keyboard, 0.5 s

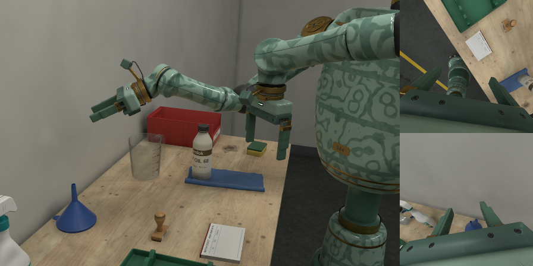R -271 337 1020, -89 42 -17, -19 -1 98, 62. L 169 359 878, 0 100 0, -49 0 87, 110. Camera 1570, 1 35 94, 100 -3 0

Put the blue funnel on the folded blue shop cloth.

R> a12 r5 s13 e2 j1
